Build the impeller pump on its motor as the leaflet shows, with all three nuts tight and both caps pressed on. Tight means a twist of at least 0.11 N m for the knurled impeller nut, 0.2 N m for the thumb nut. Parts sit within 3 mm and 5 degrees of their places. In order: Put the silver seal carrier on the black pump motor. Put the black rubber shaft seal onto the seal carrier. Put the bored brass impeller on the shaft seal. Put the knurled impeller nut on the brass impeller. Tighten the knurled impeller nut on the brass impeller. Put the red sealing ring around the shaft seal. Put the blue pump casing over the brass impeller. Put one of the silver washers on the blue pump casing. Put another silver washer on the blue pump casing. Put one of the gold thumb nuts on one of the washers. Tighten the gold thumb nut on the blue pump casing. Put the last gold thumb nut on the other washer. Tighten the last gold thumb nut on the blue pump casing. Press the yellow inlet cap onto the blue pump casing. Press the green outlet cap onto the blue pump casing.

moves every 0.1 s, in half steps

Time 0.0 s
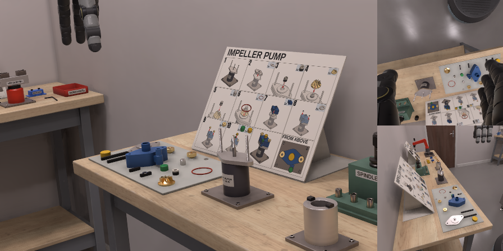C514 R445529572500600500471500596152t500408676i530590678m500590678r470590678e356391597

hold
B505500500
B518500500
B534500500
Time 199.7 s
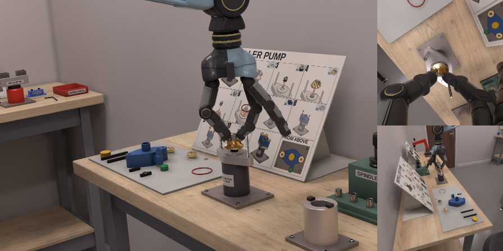C514 R517584571501600500600499495010t500483675i530606671m500516679r470603673e409487535

R500500498500568502500
R500500500500576502500i500496502r500496502
R500500502500580502500i500495502r500496502e507494505
R500500502500580502500
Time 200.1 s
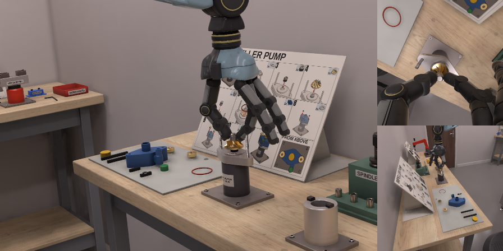C514 R517584571501600500584499446010t500483675i530600674m500516679r470598675e410484536

R498502500500580504500i500496502r500497501
R500502502502580502500i500497501m500461478
R502502502502580502500
R500502502502580502500
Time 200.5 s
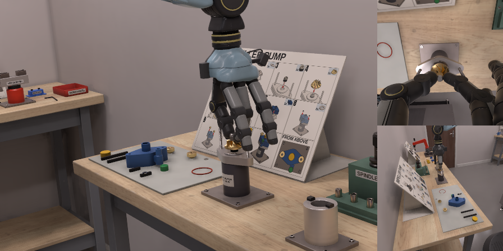C514 R517584571501600500540499409010t500483675i530595676m500516679r470595676e410481537

R500502500502580502500m500461478
R498502500502580502500
R496502500502580502500m500461478
R496502502502580502500e502492504
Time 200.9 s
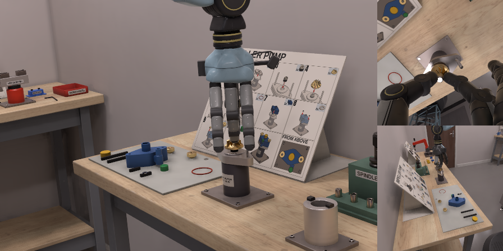C514 R517584571501600499483499401009t500484675i530594676m500516679r470595676e412477539

R498502502502580502500m500462478
R498504502502580502500
R496504504502580500500
R498504502502570500500
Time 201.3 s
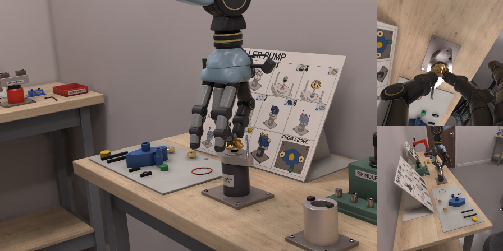C514 R517584570500600499432499427009t500484675i530594676m500517679r470595676e413474541

R498504504502552500500
R498502504502530500500
hold
hold
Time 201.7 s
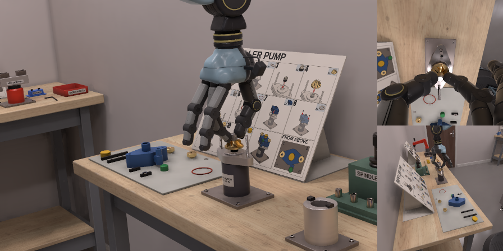C514 R517584571499600499416499446009t500484675i530594676m500516679r470595676e414472542

hold
R500502502502522498500
R498502502502544498500
R498502502502562498500
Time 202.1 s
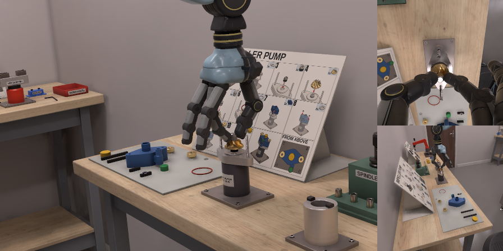C514 R517584570500600499409499459009t500484675i530594676m500516679r470595676e414471543

R498502504504574498500
R500502504502580498500
R500502502502582498500e503486508
R500502502502582498500
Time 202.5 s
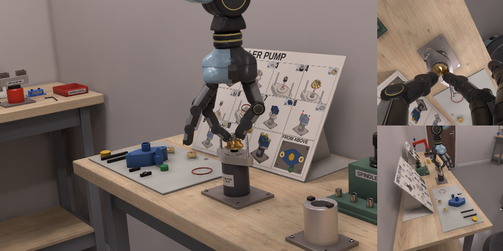C514 R516584570499600499401500514008t500484675i530594676m500516679r470595676e415467545

R500502504502582498500
R500502502500582498500
R500502502500582498500
R500502500500582498500
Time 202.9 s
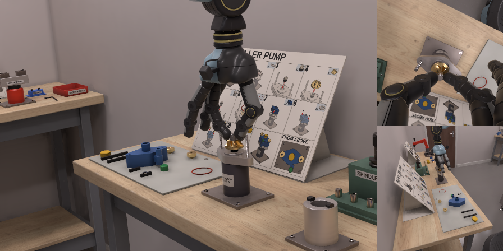C514 R517584571500600500426500567009t500484675i530594676m500516679r470595676e416462549

R498504498500580500500
R496504496500580500500
R496502496498582498500
R494502499498582498500
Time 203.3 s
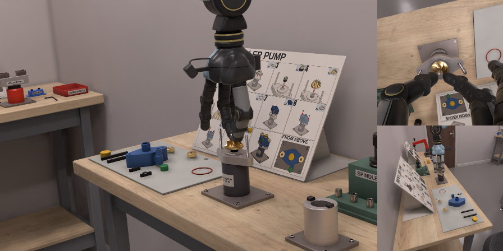C514 R517584571500600501475499597008t500484675i530594676m500516679r470595676e418458553

R494504499498582500500e506480518
R490504497500582502500
R490504499500582502500
R492504501498580500500
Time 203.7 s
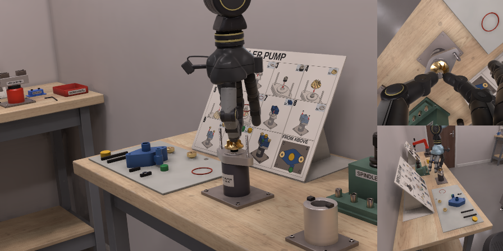C514 R517584571500600501534499594008t500485674i530594676m500516679r470595676e420454557

R492506503498578500500
R494506503498562502500
R493506507498542502500m500467481
R491508507500522502500
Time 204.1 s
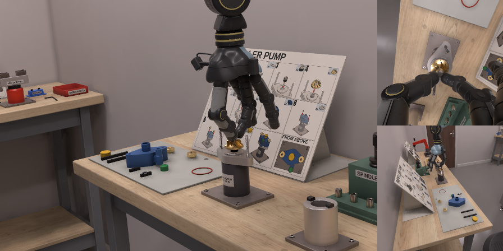C514 R518583570500600500572500569001t500486674i530594676m500510676r470595676e421450562

R489508509
Rt500516492m500473485
Rt500512495i500502499m500478489r500501499
R491510509t500508497m500485494r500502499
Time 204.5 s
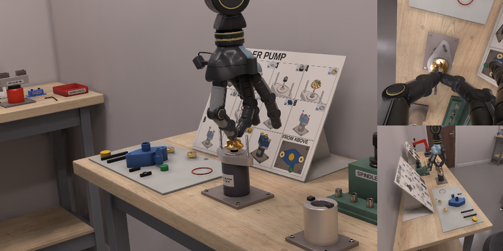C514 R518583570501600500575500567000t500488673i530595676m500509675r470595676e421449562

R494504505t500503499i500501500m500495498r500501500
R500500500t500500499i500499501m500500499r500499501
R500500500m500501500
R500500502500498500500t500499500
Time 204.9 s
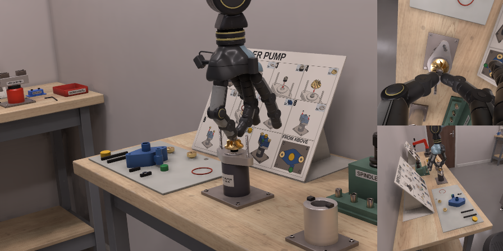C514 R518583569500600500574500567001t500486673i530595676m500511676r470595676e422450562

Rt500499500i500499500m500501500
Rt500497500m500503500
Rt500496500m500504500
Rm500503500
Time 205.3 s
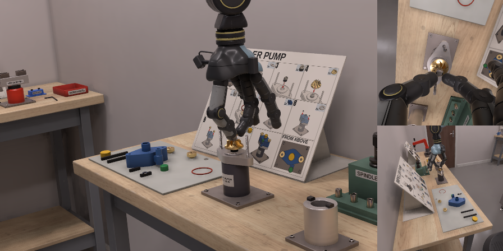C514 R518583570500600500574500567007t500483673i530594676m500514676r470595676e422450562

R498500502t500497500m500501500
R494500505t500499500i500504498m500501500r500504498
R493500507t500498501i500515492m500503501r500516491
R493502507t500497502i500517491m500505502r500517491
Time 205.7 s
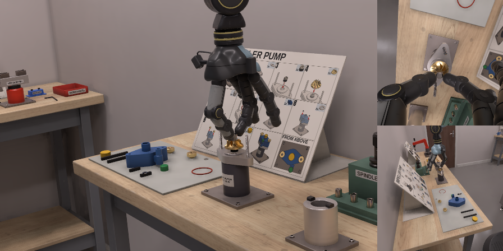C514 R517583571500600500574500567012t500481674i530603672m500516676r470604672e421449562

Rt500497502i500520488r500516490
Ri500516489m500503501r500514490
Rt500498501i500512491m500502501r500511491
Rr500508493
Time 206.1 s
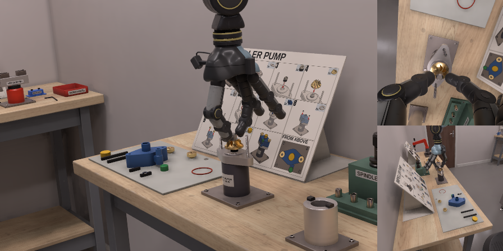C514 R517583571500600500574500567018t500478676i530623659m500520678r470621660e421449562

Ri500503497
R498492500r500505496
R498484500i500501499r500503497
R498480500r500504496
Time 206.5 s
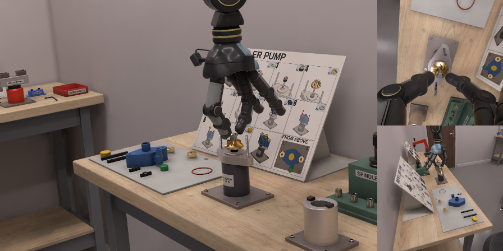C514 R516581571500600500574500568019t500478676i530621660m500520678r470623659e421448562

R498480500i500505496r500502498
R500486498
Ri500502498
R500500500
hold
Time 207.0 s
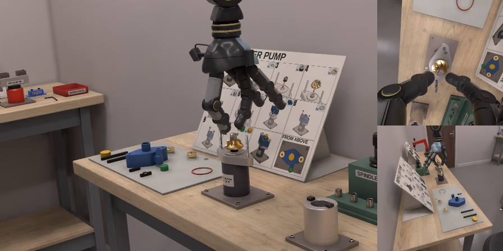C514 R516579571500600500574500567019t500478676i530625657m500520678r470625657e420446562

Rm500501500
Rt500491503m500509503
Rt500469507m500530506
Rt500446505m500553504
Rt500441497m500556497
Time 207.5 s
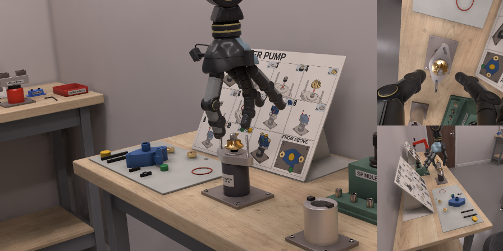C514 R516579571500600500574500567075t500451683i530625657m500550685r470625657e420446562

Rt500458494m500541493
hold
Rt500488495
Rt500493497
